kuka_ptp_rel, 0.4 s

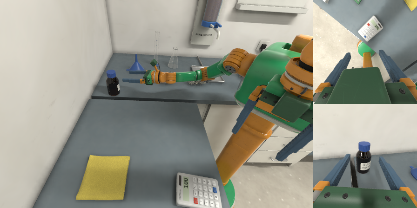R joints -37 33 46 105 -21 -36 -109, 267 -614 993, 50 -85 -16, -86 -50 -3, 80. L joints 126 -10 -97 34 -58 112 -132, 380 -2 1160, 0 0 -100, 0 -100 0, 80. Torso joints 822. Camera 676 -35 1416, -56 -50 -66, -70 71 6

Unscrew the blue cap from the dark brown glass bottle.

R: PTP_REL {A1 5.05, A2 5.26, A3 -5.38, A4 -12.33, A5 2.34, A6 2.90, A7 1.05}
L: PTP_REL {A1 -0.05, A2 -0.17, A3 -0.04, A4 -0.29, A5 -0.04, A6 0.05, A7 -0.13}
